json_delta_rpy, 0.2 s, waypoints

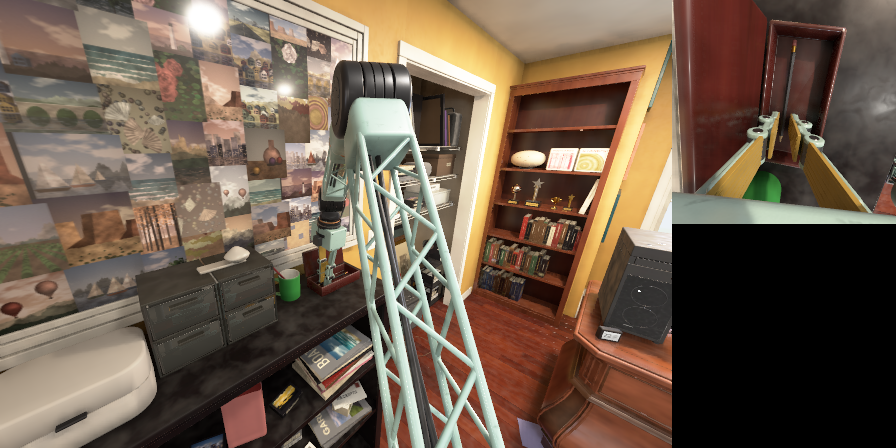R 754 -395 31, 12 0 -99, -99 -1 -12, 19. Camera 50 149 545, 72 -62 -30, -65 -76 0

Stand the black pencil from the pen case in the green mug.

{"arm": {"position": {"x": 0.9, "y": 0.7, "z": -2.9}, "rotation": {"roll": 0.0, "pitch": -0.1, "yaw": 0.0}, "grip": 0.00}}
